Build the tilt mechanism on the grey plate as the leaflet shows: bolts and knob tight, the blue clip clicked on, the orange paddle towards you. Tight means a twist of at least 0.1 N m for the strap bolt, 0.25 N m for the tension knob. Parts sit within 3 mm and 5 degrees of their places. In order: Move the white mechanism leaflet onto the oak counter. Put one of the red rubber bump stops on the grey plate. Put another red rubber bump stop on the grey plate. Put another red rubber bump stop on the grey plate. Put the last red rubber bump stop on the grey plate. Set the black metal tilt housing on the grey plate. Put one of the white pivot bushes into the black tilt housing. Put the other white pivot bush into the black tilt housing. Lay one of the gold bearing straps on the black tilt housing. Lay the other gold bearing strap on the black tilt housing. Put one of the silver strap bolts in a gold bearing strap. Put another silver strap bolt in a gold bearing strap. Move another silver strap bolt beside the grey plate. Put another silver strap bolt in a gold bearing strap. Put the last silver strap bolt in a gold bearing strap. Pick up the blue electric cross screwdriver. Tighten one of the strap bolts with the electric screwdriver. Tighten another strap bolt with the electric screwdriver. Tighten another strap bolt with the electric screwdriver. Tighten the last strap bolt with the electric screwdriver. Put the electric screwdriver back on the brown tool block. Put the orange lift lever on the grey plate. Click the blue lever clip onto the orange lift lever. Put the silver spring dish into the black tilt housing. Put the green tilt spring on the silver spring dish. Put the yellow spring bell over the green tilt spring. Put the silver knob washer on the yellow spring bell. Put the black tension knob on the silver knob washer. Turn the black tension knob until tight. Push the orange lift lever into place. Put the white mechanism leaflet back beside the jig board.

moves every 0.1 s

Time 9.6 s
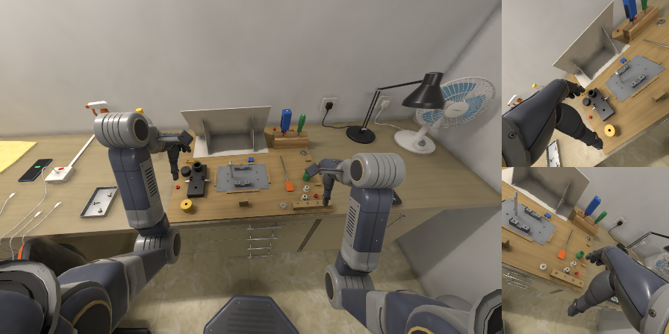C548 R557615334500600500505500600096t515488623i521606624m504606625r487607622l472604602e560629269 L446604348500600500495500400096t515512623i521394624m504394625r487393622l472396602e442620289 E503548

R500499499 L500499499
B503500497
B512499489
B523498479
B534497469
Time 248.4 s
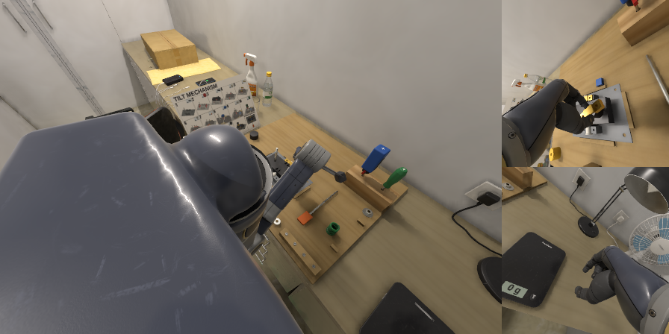C550 R616624213500600500585500553020t515523625i515571626m506543574r490540566l479539559e552629168 L549637361478597513448500415005t516467624i516439625m507455563r490457555l478459551e497633295 E567550

L531508506500508500500
L540511509500511500500
L544513510501513500500
L544514510501513499500
L540521508500513499500
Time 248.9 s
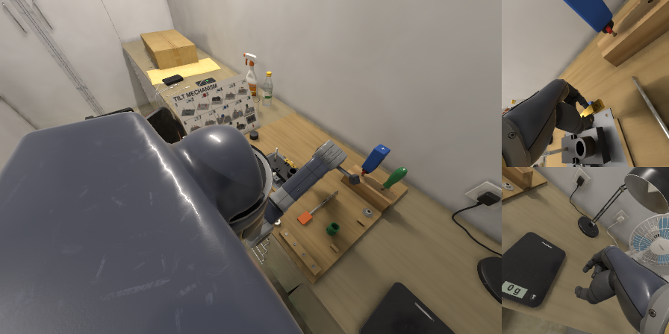C550 R616624213500600500585500553020t515523625i515571626m506543574r490540566l479539559e551629168 L570643366481597517432499427005t516467624i516439625m507455563r490457555l478459551e504631303 E567550

L534528507500512499500
L528532506501511499500
L522532504501510499500
L513527502500507499500
L506518501500504499500
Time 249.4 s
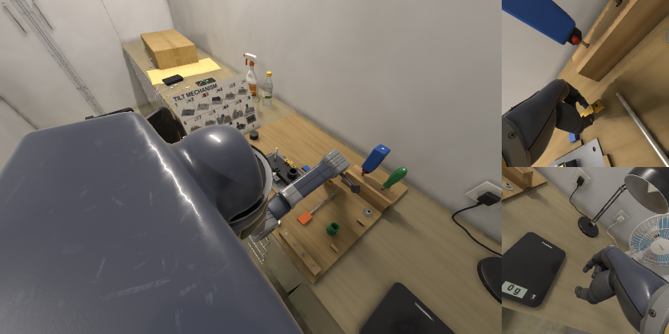C550 R616624213500600500585500553020t515523625i515571626m506543574r490540566l479539559e551629168 L584659370484597520419499441005t516467624i516439625m507455563r490457555l478459551e506629306 E567550

L501511500
L500506500
L499503500
hold
hold
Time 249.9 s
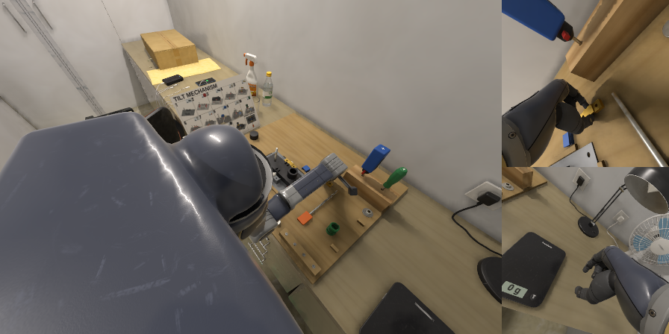C550 R616624213500600500585500553020t515523625i515571626m506543574r490540566l479539559e551629168 L585663370485597521419500442005t516467624i516439625m507455563r490457555l478459551e506630306 E567550

Lt501486495i502514495
Lt500495499i500505499
Lt500501500i500499500
Lt500502500i500498500
Lt500503500i500497500
Lt500504500i500496500
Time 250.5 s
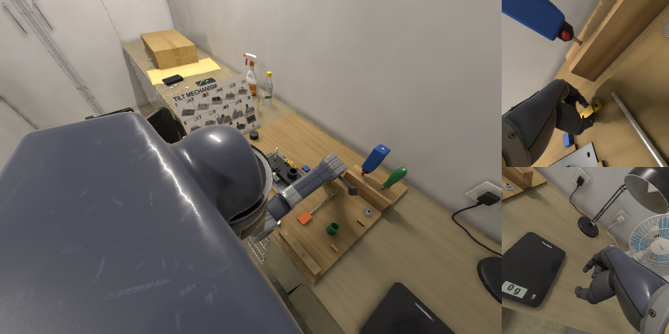C550 R616624213500600500585500553020t515523625i515571626m506543574r490540566l479539559e551629168 L585663370485597521419500442009t516470624i516436625m507455563r490457555l478459551e506630306 E567550

Lt500506500i500494500m500502503r500502504l500500503
Lm500501506l500501503
Lt499503500r500502507l501502506
Li499498500m500500506r500500504l500501504
Lt499501500m499500506r500500502l500500503
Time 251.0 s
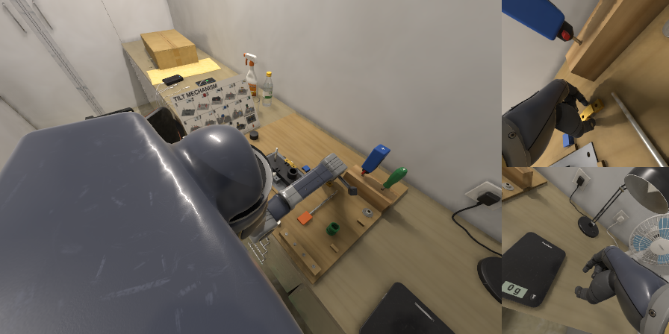C550 R616624213500600500585500553020t515523625i515571626m506543574r490540566l479539559e551629168 L585663370485597521419500442017t515476624i516430625m507456569r490459562l478460556e506630305 E567550

L499498499r500500502l500500502
hold
L499495500500499500500r500500502
L499492500500498500500m500500501r500500502l501500501
L499489500499494498500
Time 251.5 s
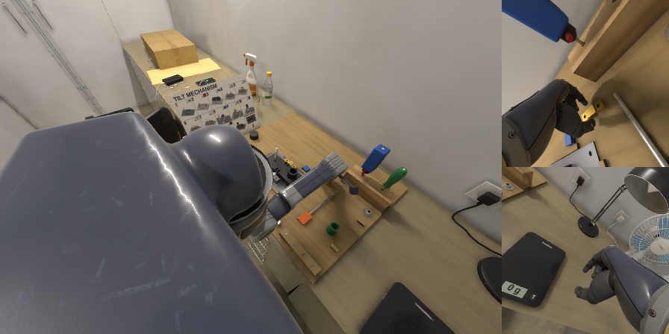C550 R616624213500600500585500553020t515523625i515571626m506543574r490540566l479539559e551629168 L585661370485597521419500441019t515476624i515429625m506457574r490459565l478460559e506630306 E567550

L499489500497489497500r500501501
L499489500496485497500
L499491500496483496500
L499492501497483495500
L499492500497483495500
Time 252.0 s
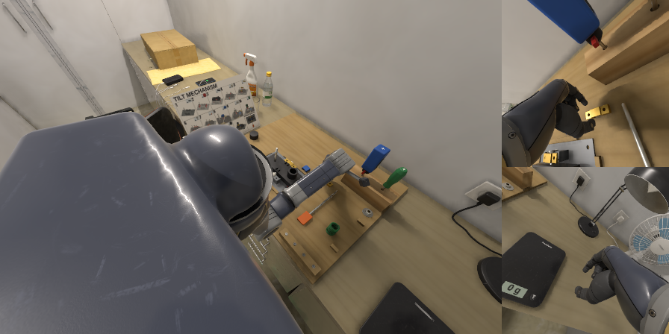C550 R616624213500600500585500553020t515523625i515571626m506543574r490540566l479539559e551629168 L585656370488599511438501421018t515476624i515429625m506457574r490460566l479460559e509629307 E567550

L498492500497482496500
L498492500497482495500
L498493500497483495500
L498493500498483495500
L498492500498483495500
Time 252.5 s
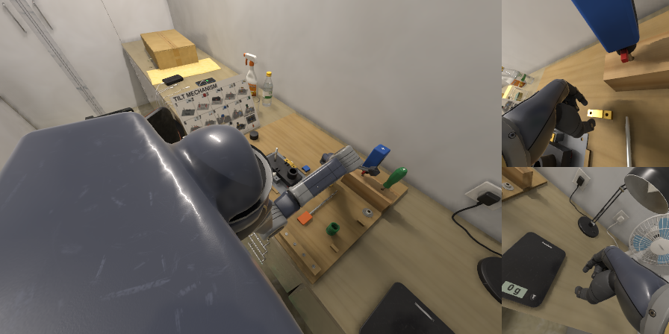C550 R616624213500600500585500553020t515523625i515571626m506543574r490540566l479539559e551629168 L584652370495600502468501405018t515476624i515429625m506457574r490460566l479460559e513627307 E567550

L498492500499483494500
L498493499499482494500
L497493499499482495500e505497503
L498494499500483495500
L498496500500483494500
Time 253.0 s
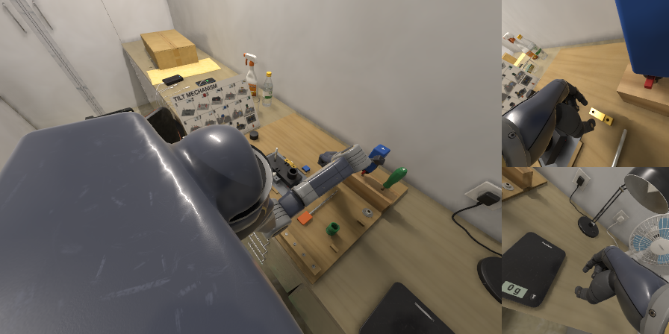C550 R616624213500600500585500553020t515523625i515571626m506543574r490540566l479539559e551629168 L584649370505600501501501400018t515476624i515429625m506457574r490460566l479460559e516626307 E567550

L498500499500483494500
L498503499501483494500
L498506498501483494500
L497507498501482495500
L498507498502482495500
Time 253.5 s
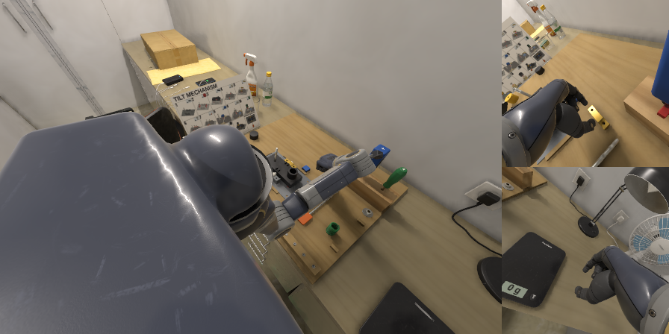C550 R616624213500600500585500553020t515523625i515571626m506543574r490540566l479539559e551629168 L583651369516599506533500406018t515476624i515429625m506457574r490460566l479460559e518626305 E567550

L499506499503483495500
L498508499503484495500
L498509499502486496500
L500510499501491497500
L500508501501496498500
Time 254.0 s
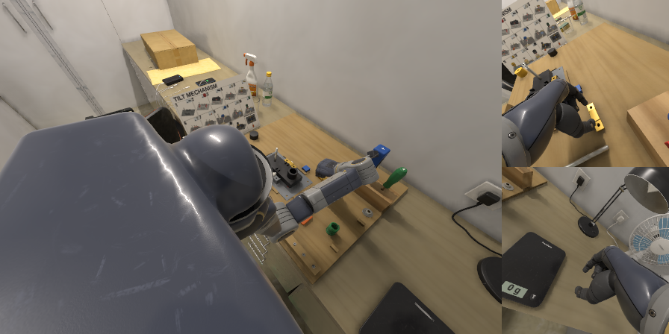C550 R616624213500600500585500553020t515523625i515571626m506543574r490540566l479539559e551629168 L583656369521597515557500418018t515476624i515429625m506457574r490460566l479460559e520626304 E567550

L500505500
hold
hold
L499499500
Lt500505500i500496500
Lt500514500i500487500
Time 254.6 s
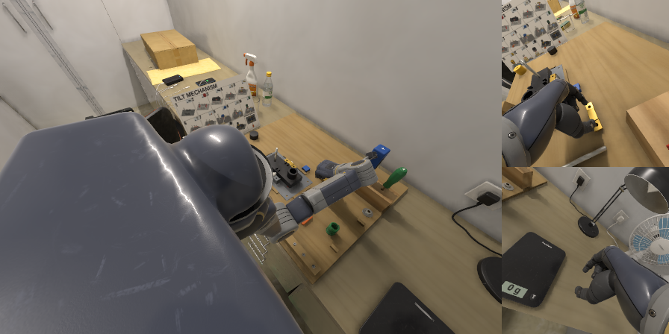C550 R616624213500600500585500553020t515523625i515571626m506543574r490540566l479539559e551629168 L584657369521596515558500418022t515479624i515427625m506457574r490460566l479460559e520626304 E567550

Lt500521500i500480500
Lt500521500i500480500
Li500487500
hold
hold
hold
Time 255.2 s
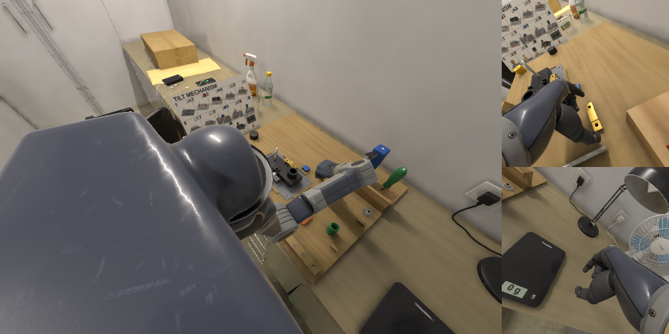C550 R616624213500600500585500553020t515523625i515571626m506543574r490540566l479539559e551629168 L584657369521596515558500418057t515503624i515404626m506456574r490460566l479460559e520626304 E567550

L499501500500499500500
L500507500
L500513500499499501500
L500515500499499501500
L501512500
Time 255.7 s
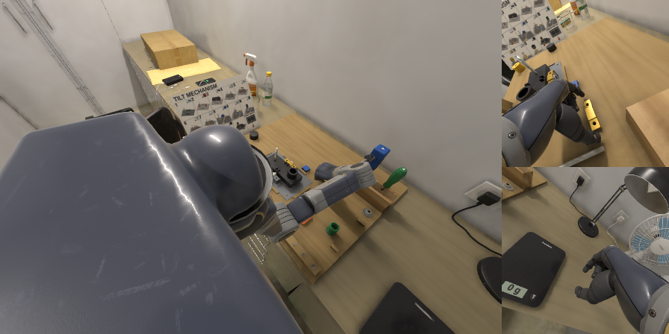C550 R616624213500600500585500553020t515523625i515571626m506543574r490540566l479539559e551629168 L584662370520597515559500419058t515503624i515404626m506456574r490460566l479460559e521625304 E567550

L500507500
hold
hold
Lt500495500i500503500
Lt500494500i500504500
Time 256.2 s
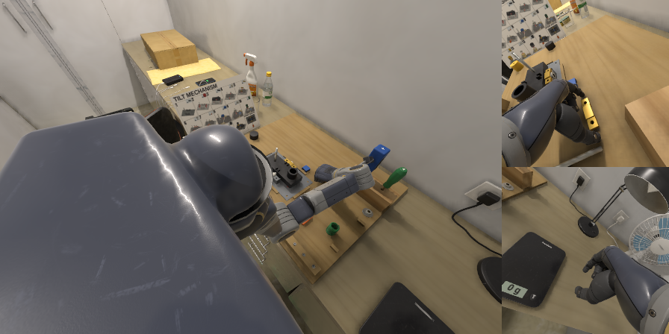C550 R616624213500600500585500553020t515523625i515571626m506543574r490540566l479539559e551629168 L584664370520597515559500419055t515501624i515405626m506456574r490460566l479460559e521626304 E567550

Lt500494500i500504500
Lt500494501i500504500
Lt500493501i500504500
Lt500494500i500504500
Lt500496500i500504500
Lt500496500i500504500
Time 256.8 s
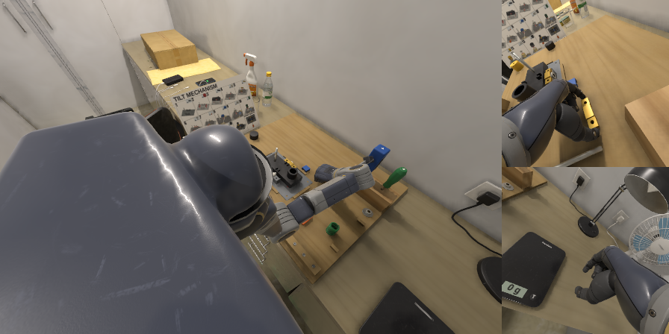C550 R616624213500600500585500553020t515523625i515571626m506543574r490540566l479539559e551629168 L584664370520597515559500419045t515495624i515412626m506456574r490460566l479460559e521626304 E567550

Lt500495500i500504500
Li500499500
Lt500497500i500502500
Lt500492500i501508500m500500498r500500498l500500499
Lt500487500i501515500m500500497r500500497l500500497
Lt500485499i501514499m500500497r500500497
Lt500483499i501514499m500500497r500500497l501500498
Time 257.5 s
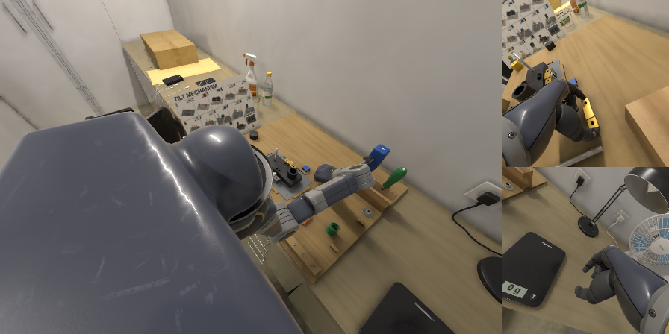C550 R616624213500600500585500553020t515523625i515571626m506543574r490540566l479539559e551629168 L584664370520597515559500419043t515494624i515416626m506456572r490460563l479460557e521626304 E567550

Lm500500497r500500497l501499498
L499498500m500500497l501499498
L499494499m500500497r500500497l500500498
L497488496500501499500m500500497l500500498
L491480487500503499500m500500497r500499497l500500498
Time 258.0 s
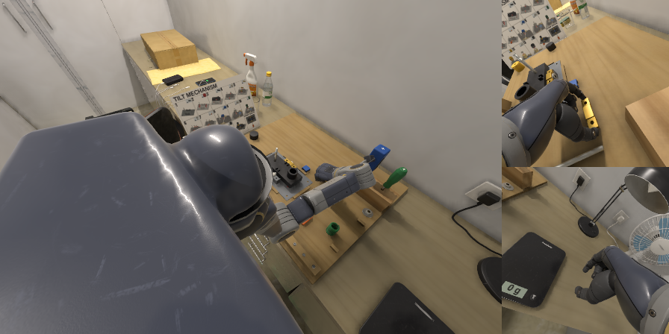C550 R616624213500600500585500553020t515523625i515571626m506543574r490540566l479539559e551629168 L584661369521597514559500419042t515493624i515415626m506456567r490460559l479460554e520626303 E567550

L484477478501505500500
L479483468501506500500t502484499m501499497l500499498
L474491462500506500500
L472496459499507501500m500499498r499499499
L473499460500507501500
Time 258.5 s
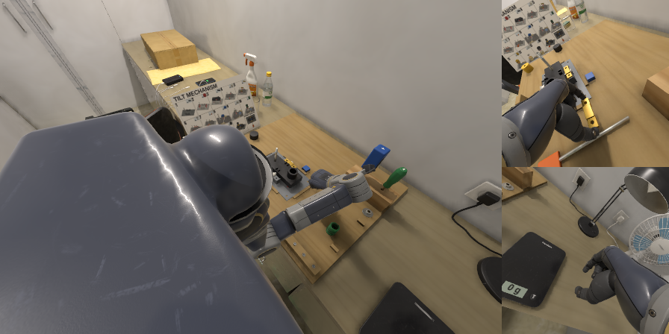C550 R616624213500600500585500553020t515523625i515571626m506543574r490540566l479539559e551629168 L572654352522597512549500413042t516493624i515415626m507455563r490459557l478459551e506632294 E567550

L479500468500505500500
L485499478500503500500r500498499
L492499489
hold
hold
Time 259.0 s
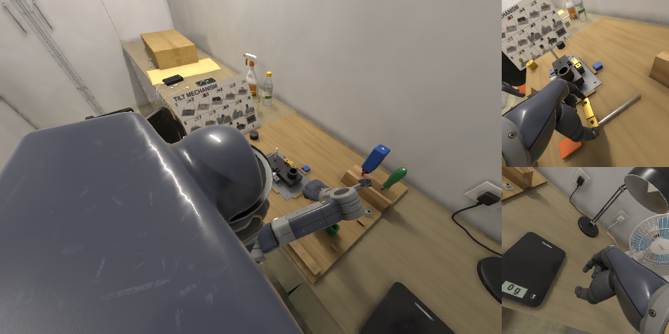C550 R616624213500600500585500553020t515523625i515571626m506543574r490540566l479539559e551629168 L566654341523597512545500411043t516493624i515415626m506455563r490457556l478459551e497634288 E567550

hold
hold
R499495500e501495500 L499495499e500495502
R499487500e501487500 L499487499e500487502
R499479499e502480499 L499479500e501481501
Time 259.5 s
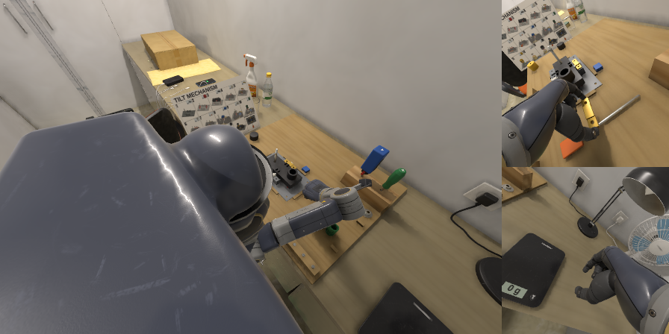C550 R616624213500600500585500553020t515523625i515571626m506543574r490540566l479539559e552629168 L566654341523597512545500411043t516493624i515415626m506455563r490457556l478459551e497634289 E567550

R499474499e505477498 L499475500e502479501
R499474500e505477498 L499475500e502479501
R499477500e503478499 L499476500e502479501
R499479500e500479500 L499479500e501480500
R499481500e498480501 L499481500e500480500
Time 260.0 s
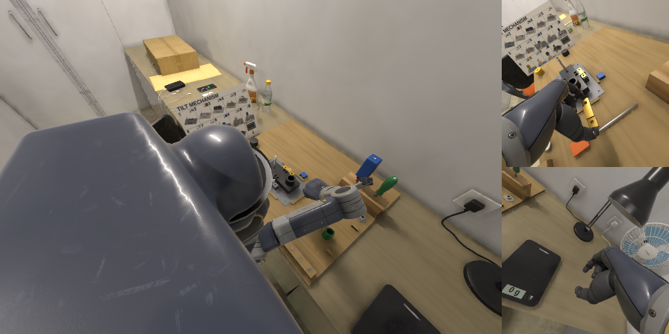C550 R616623213500600500585500553020t515523625i515571626m506543574r490540566l479539559e553628167 L566652341523597512545500411043t516493624i515415626m506455563r490457556l478459551e497634289 E567550

R498486500e493482503 L499486500e498480499
R498493500e494490503 L499493500e498488499
hold
hold
hold
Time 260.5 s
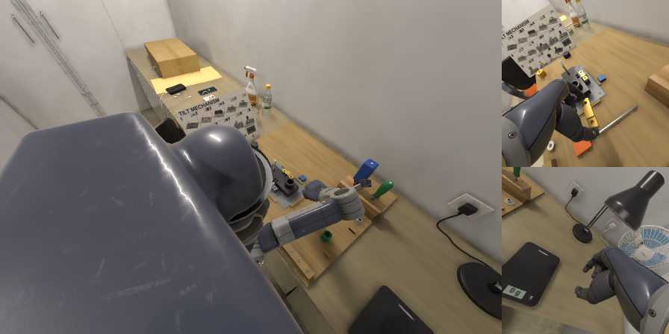C550 R616625213500600500585500553020t515523625i515571626m506543574r490540566l479539559e551629168 L566654341523597512545500411043t516493624i515415626m506455563r490457556l478459551e497634289 E567550

hold
R499499499 B500501501
B499509511
B496523528
B494537545
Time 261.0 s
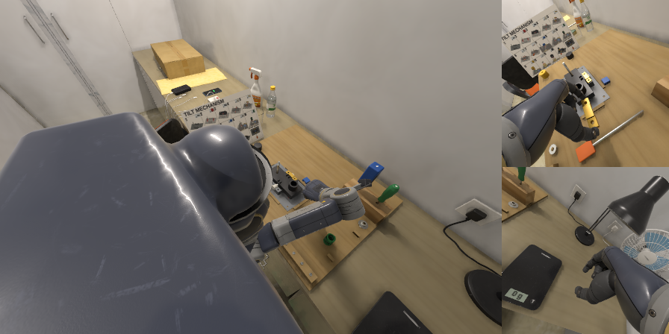C549 R615625214500600501585499553020t515523625i515571626m506543574r490540566l479539559e550629171 L565653343522597512545501411043t516493624i515415626m506455563r490457556l478459551e495634292 E567550

B492545555
B492546555
B494538545
B496524528
hold
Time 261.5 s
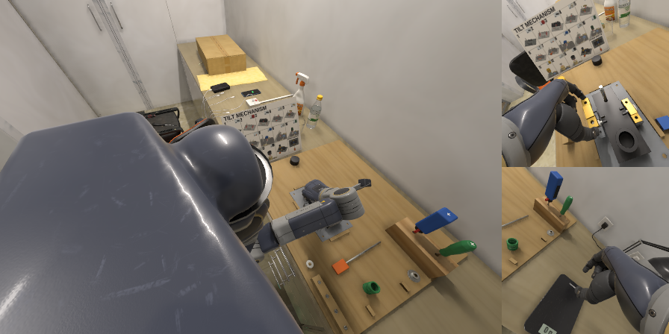C550 R616624212501600499585500553020t515523625i515571626m506543574r490540566l479539559e553629164 L566654340523597511545499411043t516493624i515415626m506455563r490457556l478459551e498634285 E567550

hold
L502498495
hold
hold
hold
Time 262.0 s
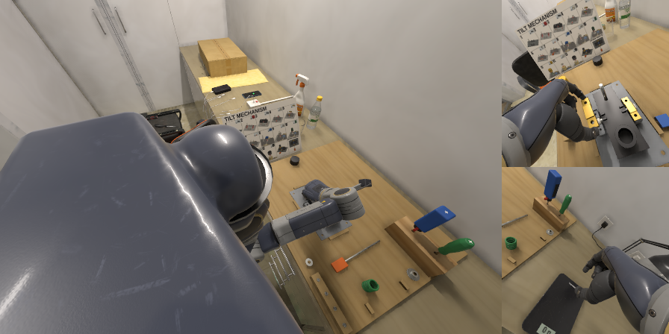C550 R616625213500600500585500553020t515523625i515571626m506543574r490540566l479539559e551629168 L566654342522597512545500411043t516493624i515415626m506455563r490457556l478459551e496634289 E567550

hold
hold
hold
hold
L499508500500501500500
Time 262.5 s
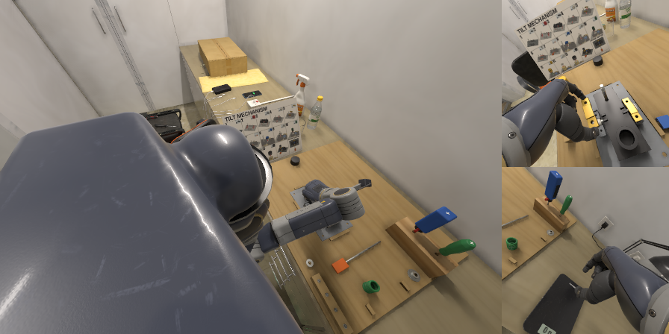C550 R616625213500600500585500553020t515523625i515571626m506543574r490540566l479539559e551629168 L566654341523597512545500411043t516493624i515415626m506455563r490457556l478459551e496634289 E567550

L499519500500502500500
L498530499500503499500
L499536498500503499500
L499531498500502499500
L499520499
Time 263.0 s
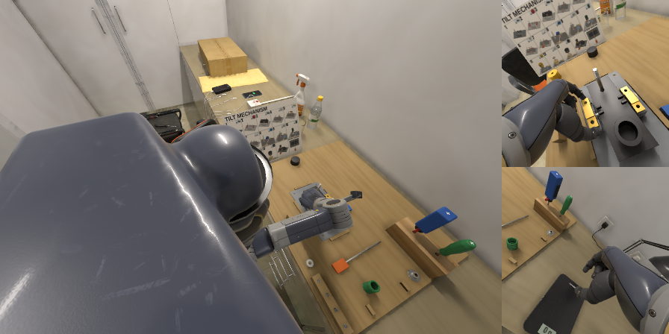C550 R616624213500600500585500553020t515523625i515571626m506543574r490540566l479539559e551629168 L566669341524597511541500409043t516493624i515415626m506455563r490457556l478459551e491634286 E567550

L499509500500501500500
hold
hold
hold
L498501499
L497503500500499500500
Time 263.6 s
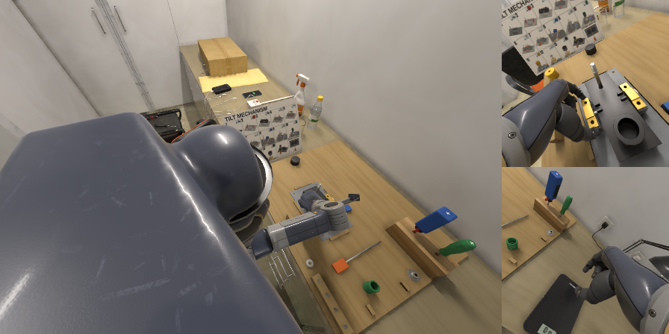C550 R616624213500600500585500553020t515523625i515571626m506543574r490540566l479539559e551629168 L566672341524597510540500408043t516493624i515415626m506455563r490457556l478459551e490634285 E567550

L497504500
L499505500
L499505500
L500504500
L499502500
